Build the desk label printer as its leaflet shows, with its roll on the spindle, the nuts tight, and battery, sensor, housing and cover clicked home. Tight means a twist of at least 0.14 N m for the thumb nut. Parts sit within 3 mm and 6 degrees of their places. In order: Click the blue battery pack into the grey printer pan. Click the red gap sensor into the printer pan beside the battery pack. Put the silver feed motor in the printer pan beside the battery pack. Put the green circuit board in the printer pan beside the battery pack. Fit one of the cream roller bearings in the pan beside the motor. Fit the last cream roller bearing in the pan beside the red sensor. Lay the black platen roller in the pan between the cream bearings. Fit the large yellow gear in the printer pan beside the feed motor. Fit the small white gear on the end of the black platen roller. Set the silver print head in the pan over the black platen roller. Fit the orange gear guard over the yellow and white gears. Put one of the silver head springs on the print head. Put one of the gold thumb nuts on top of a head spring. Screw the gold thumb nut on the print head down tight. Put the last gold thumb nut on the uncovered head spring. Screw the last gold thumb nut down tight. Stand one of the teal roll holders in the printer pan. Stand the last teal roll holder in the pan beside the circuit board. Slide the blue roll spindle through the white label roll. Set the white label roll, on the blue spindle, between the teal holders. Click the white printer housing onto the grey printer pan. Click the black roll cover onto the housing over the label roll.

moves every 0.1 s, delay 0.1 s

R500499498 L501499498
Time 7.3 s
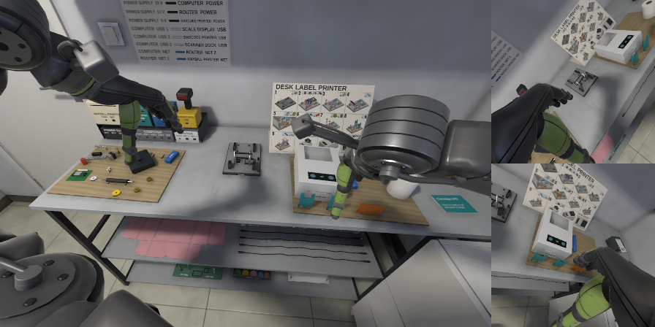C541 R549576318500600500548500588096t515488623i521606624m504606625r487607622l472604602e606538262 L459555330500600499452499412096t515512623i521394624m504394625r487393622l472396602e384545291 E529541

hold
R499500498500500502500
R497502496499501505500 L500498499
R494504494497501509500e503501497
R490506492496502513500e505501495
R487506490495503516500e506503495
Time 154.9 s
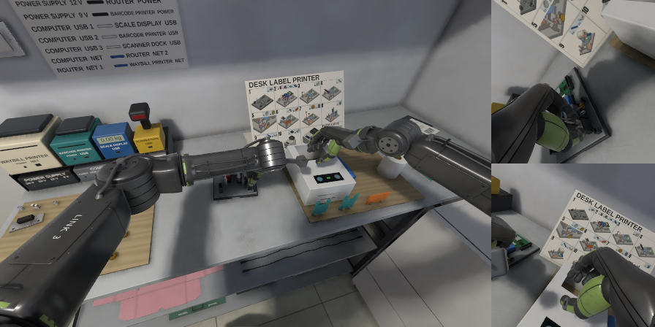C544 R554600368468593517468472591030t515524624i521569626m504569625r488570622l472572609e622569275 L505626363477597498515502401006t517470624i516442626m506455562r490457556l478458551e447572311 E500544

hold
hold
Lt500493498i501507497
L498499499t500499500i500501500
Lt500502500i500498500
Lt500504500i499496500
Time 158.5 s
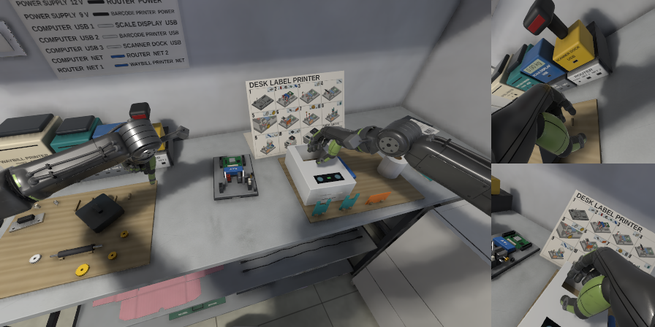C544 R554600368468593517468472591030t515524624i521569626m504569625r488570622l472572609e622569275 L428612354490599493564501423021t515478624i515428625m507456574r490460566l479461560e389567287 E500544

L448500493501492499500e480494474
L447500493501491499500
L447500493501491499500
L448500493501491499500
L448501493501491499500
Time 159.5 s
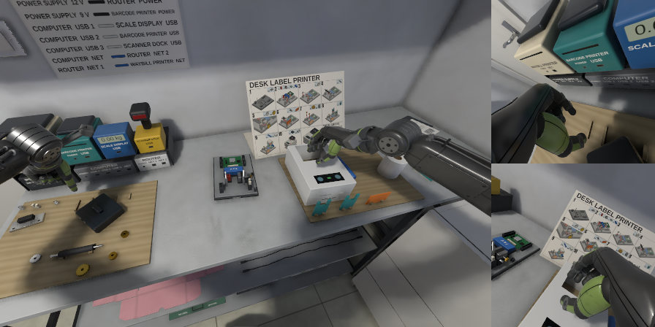C544 R554600368468593517468472591030t515524624i521569626m504569625r488570622l472572609e622569275 L368614347497600495586500449021t515478624i515428625m507456574r490460566l479461560e373562262 E500544

L450509493502489499500e499499498
L453512493502488500500e501499502
L459514493502489500500
L468515494502491500500
L478513496502493500500
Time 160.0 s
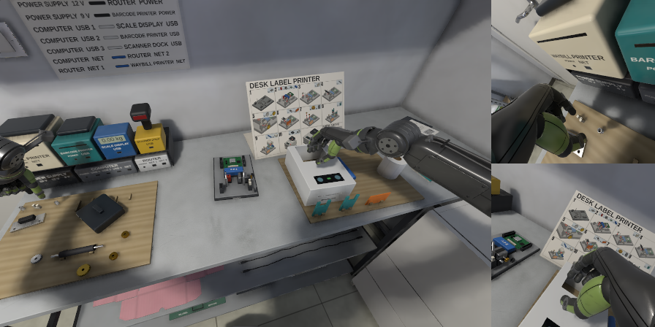C544 R555601368468593517468472591030t515524624i521569626m504569625r488570622l472572609e622569275 L341621344500600497595499469021t515478624i515428625m507456574r490460566l479461560e373563261 E500544

L488509498
L495505498501498501500
L499501499
hold
hold
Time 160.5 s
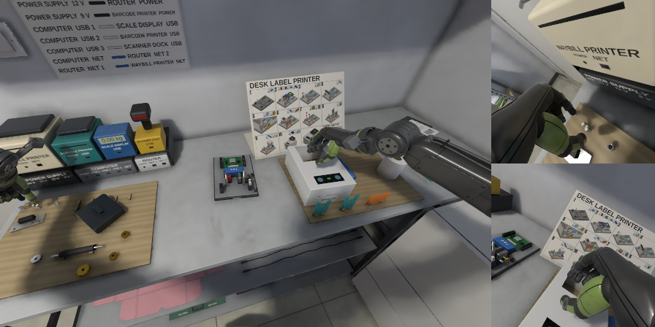C544 R555601368468593517468472591030t515524624i521569626m504569625r488570622l472572609e623569275 L334626343500600499597500476021t515478624i515428625m507456574r490460566l479461560e373565263 E500544

hold
hold
L502498499
L503498499
hold
hold
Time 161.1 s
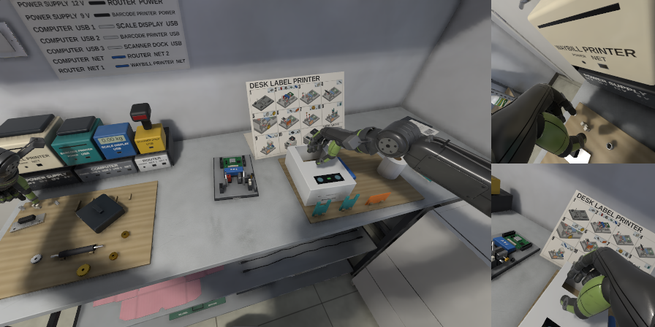C544 R555601368468593517468472591030t515524624i521569626m504569625r488570622l472572609e622569275 L335626344500600499597500476021t515478624i515428625m507456574r490460566l479461560e373565263 E500544

L501500499500497500500
L501502499500493500500
L501504500500489500500
L501507500500487500500
L500510499500489500500
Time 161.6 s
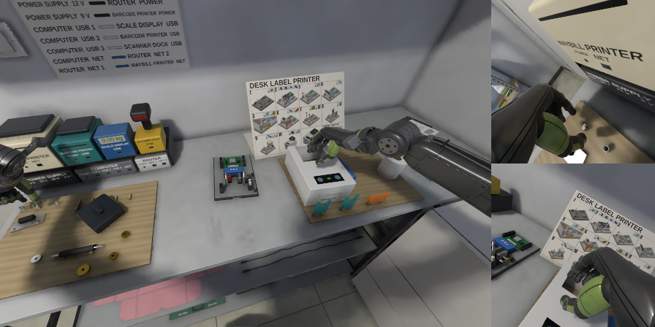C544 R555601368468593517468472591030t515524624i521569626m504569625r488570622l472572609e622569275 L335628344500600499599500488021t515478624i515428625m507456574r490460566l479461560e375566265 E500544

L500511499500493500500
L501509499500496500500
L501506499
L501502499
hold
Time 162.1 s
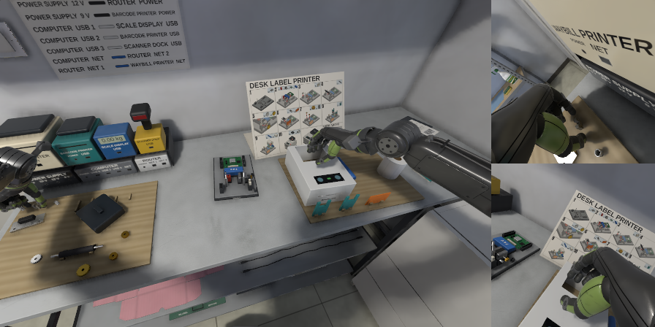C544 R555601368468593517468472591030t515524624i521569626m504569625r488570622l472572609e622569275 L335634344500600499600500498021t515478624i515428625m507456574r490460566l479461560e377569270 E500544

Lt500495500i500504500
hold
Lt500495500i500504500
Lt500496500i500504500
Lt500496500i500504500
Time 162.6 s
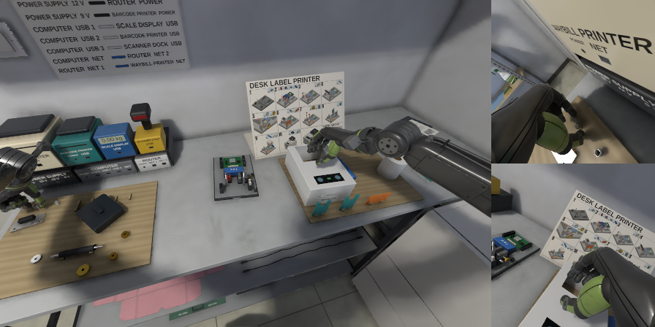C544 R555601368468593517468472591030t515524624i521569626m504569625r488570622l472572609e622569275 L335634344500600499600500498014t515473624i516432625m507456574r490460566l479461560e377569270 E500544

Lt500496500i500505500
Lt500496500i500505500
Lt499496500i500505500
Lt499496500i500505500
L501499499t500497499i500504499
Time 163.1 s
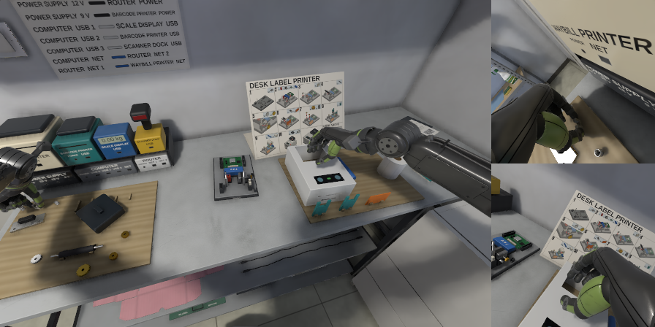C544 R555601368468593517468472591030t515524624i521569626m504569625r488570622l472572609e622569275 L335634344500600499600500498006t515468625i515438626m507456574r490460566l479461560e377569270 E500544

Lt501493497i501508497m500500498r500500498l500500498
Lt502488495i502512495m500500497r500500497l501500497
Lt502487496m500500497
Lm500500497r500500497l501499497
Lm500500497r500500497
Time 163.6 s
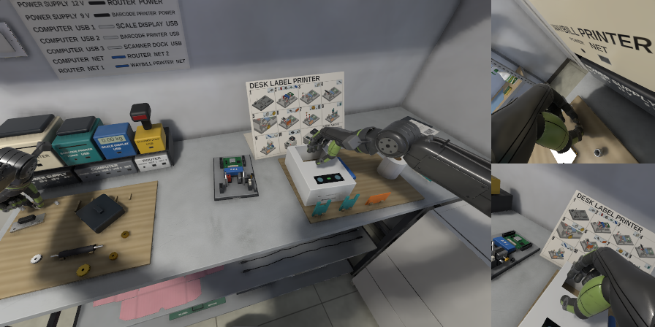C544 R555601368468593517468472591030t515524624i521569626m504569625r488570622l472572609e622569275 L335634344500600499600500498005t515468624i516440625m507456571r490460563l479461557e377569270 E500544

Lm500500497l500500498
Lm500500497r500500497l500500498
L501498499
L501494499m500500497r500499497l500499498
L503490499500501500500
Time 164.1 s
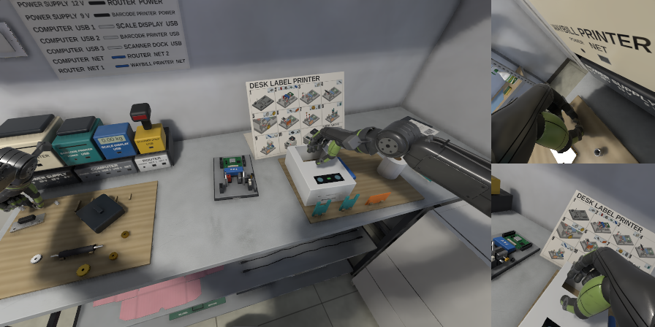C544 R555601368468593517468472591030t515524624i521569626m504569625r488570622l472572609e622569275 L335634344500600499600500498005t516467624i516439625m507456567r490460559l479460553e377569270 E500544

L509485500501504501500m500500497l500499498
L516480501501507501500r499499499
L526477502502510501500
L536477503502513501500m500499499r500499499l500499499
L545481503502515501500
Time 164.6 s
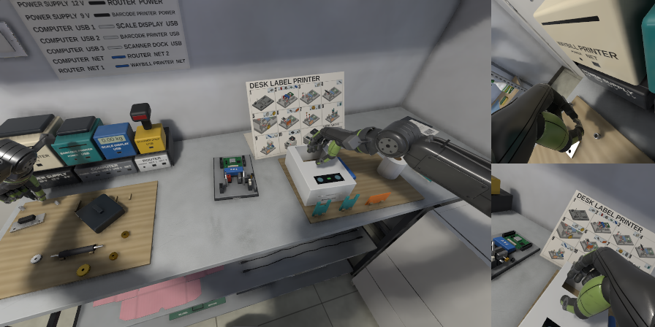C544 R555601368468593517468472591030t515524624i521569626m504569625r488570622l472572609e623569275 L342626345499600501599501488005t516467624i516439625m507456564r490458557l478459551e374566265 E500544

L550485504502515500500
L552488505503515500500e497493495
L552490505503515500500
L553492504502514500500
L554494505502513500500
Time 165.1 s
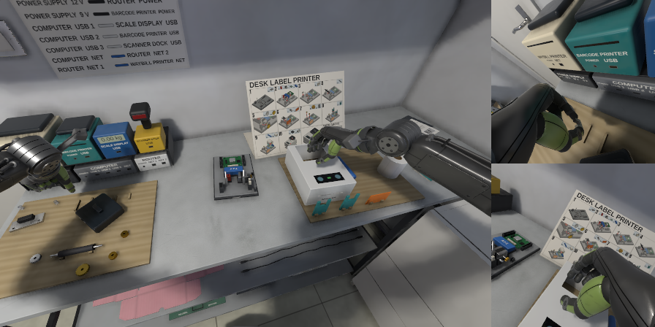C544 R554600368468593517468473591030t515524624i521569626m504569625r488570622l472572609e622569275 L371617347498600507591504458005t516467624i516439625m507455563r490458556l478458551e372562260 E500544

L554495505502513500500
L553496505502513500500
L553497505502512499500
L553498504502512499500
L554499505502512499500e511505521
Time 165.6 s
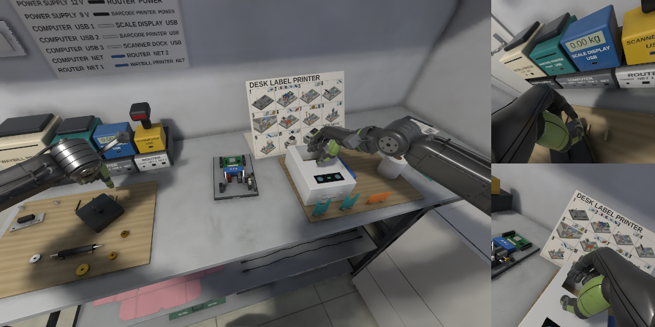C544 R554600368468593517468472591030t515524624i521569626m504569625r488570622l472572609e622569275 L400616351501599511578506438005t516467624i516439625m507455563r490458556l478458551e375565266 E500544

L553499505502512499500
L553499505502512499500
L553500504502513499500
L553501504502513499500
L553502504502513499500e521508525
